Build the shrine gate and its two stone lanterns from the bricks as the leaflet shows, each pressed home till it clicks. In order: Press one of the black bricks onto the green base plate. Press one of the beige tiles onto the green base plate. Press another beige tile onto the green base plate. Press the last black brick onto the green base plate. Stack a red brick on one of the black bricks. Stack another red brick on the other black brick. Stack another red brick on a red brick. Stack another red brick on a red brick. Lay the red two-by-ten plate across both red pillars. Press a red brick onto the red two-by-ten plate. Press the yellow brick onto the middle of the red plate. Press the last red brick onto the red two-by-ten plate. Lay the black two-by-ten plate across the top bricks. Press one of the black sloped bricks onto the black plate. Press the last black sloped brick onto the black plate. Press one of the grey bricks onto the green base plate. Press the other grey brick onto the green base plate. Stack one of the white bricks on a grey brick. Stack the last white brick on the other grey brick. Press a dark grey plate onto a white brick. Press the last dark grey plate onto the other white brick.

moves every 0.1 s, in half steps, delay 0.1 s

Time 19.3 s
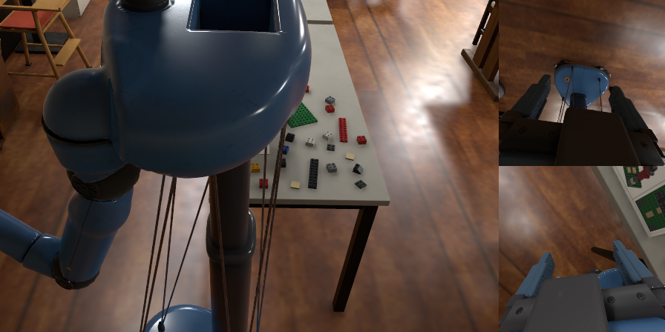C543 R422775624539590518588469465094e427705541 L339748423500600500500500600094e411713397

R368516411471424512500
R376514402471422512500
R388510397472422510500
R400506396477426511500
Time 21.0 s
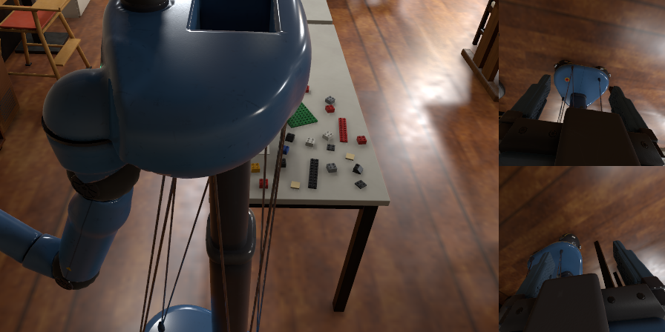C543 R367778565500600500535500594094e426716510 L339748423500600500500500600094e411713397

B483500500
B475500500
B468500500
B460500500
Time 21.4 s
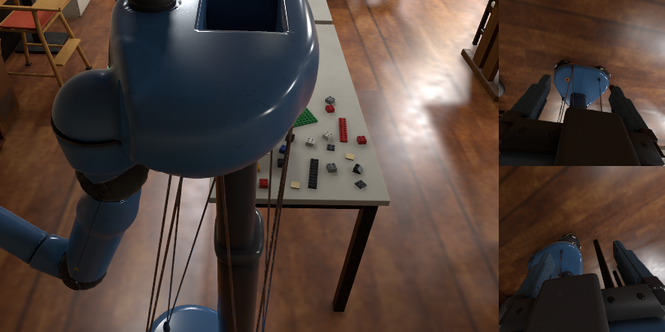C543 R375778565501600500536499593094e436716510 L347749423500600500500500600094e422713397

B454500500
B448500500
B443500500
B439500501
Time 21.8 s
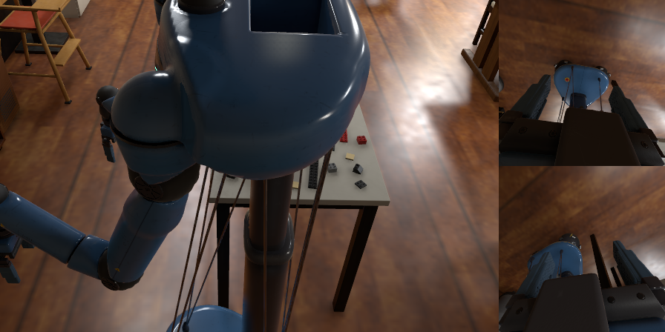C543 R394778565500600500536500593094e452716510 L366748423500600500500500600094e438713397

B436500501
B434500500
B432500500
B431500500
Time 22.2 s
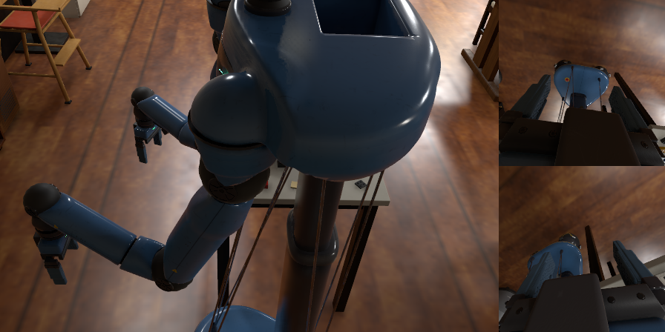C543 R422778564500600500535500594094e481716510 L395748423500600500500500600094e467713397

B432500500
B434500500
B437500500
B441500500
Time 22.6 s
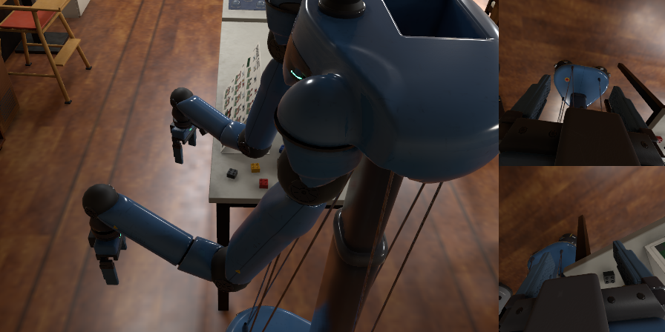C543 R453778565500600500535500594094e512716510 L426748423500600500500500600094e497713397

B445500500
B450500501
B456500501
B462500500
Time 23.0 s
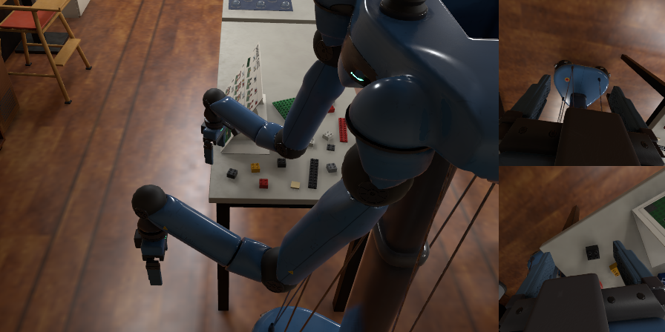C543 R481777564500600500535500594094e541716510 L453748423500600500500500600094e527713397

B469500500
B477500500
B486500500
B494500500
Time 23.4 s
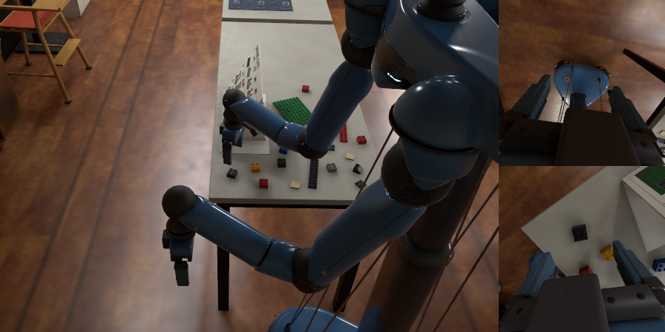C543 R494777565500600500535500594094e552716510 L466748423500600500500500600094e538713397

hold
hold
hold
hold
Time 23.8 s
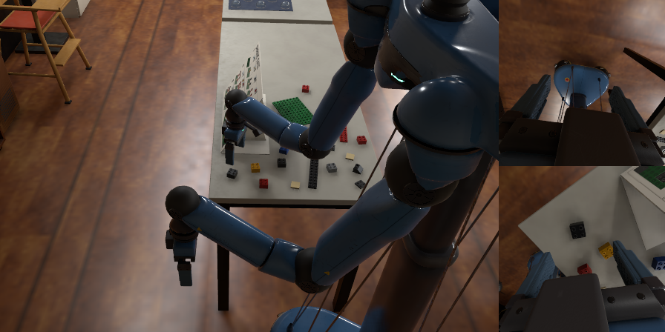C543 R493778564500600500535500594094e552716510 L466748423500600500500500600094e538713397

hold
hold
hold
hold
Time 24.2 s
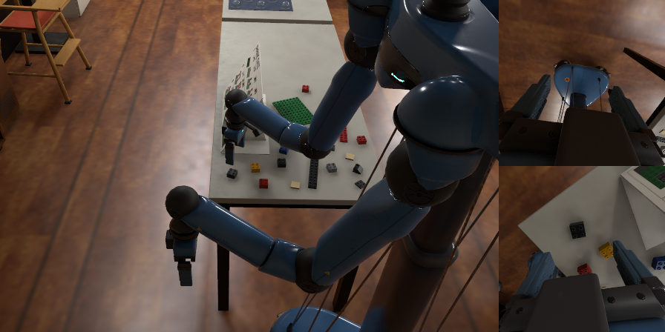C543 R494777565500600500535500594094e552716510 L466748423500600500500500600094e538713397

R494516498500500500466
R491532498
R490548499
R491560498
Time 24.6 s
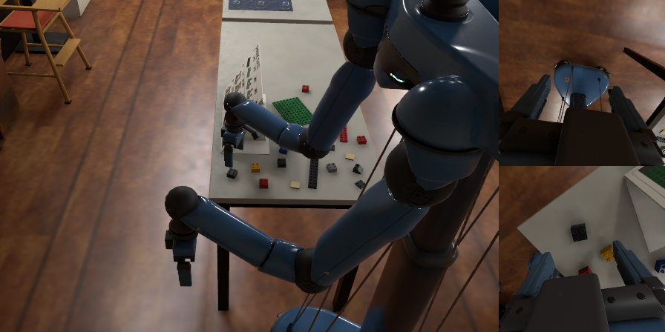C543 R493781564500600500535500594094e551716510 L466748423500600500500500600094e538713397

R494560498
R496550499
R496540499
R498532499
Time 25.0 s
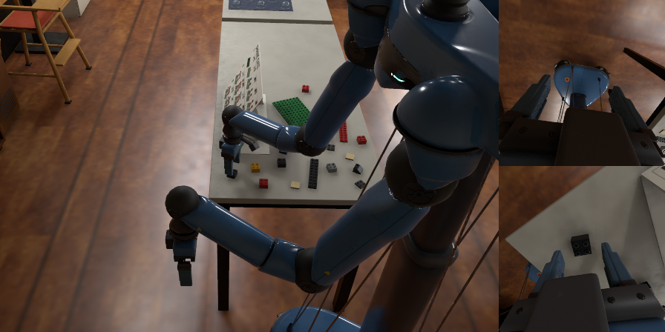C543 R491794564500600500535500594060e549715512 L466748423500600500500500600094e538713397

R500524500
R500516500
R500508500
hold
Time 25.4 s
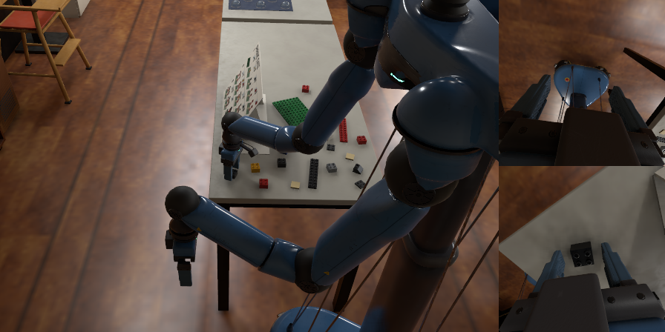C543 R491800564500600500535500594060e547715513 L466748423500600500500500600094e538713397

hold
R501498498500500500460
R501500498500500500460
R500500500500500500460
hold
R502498501500500500460
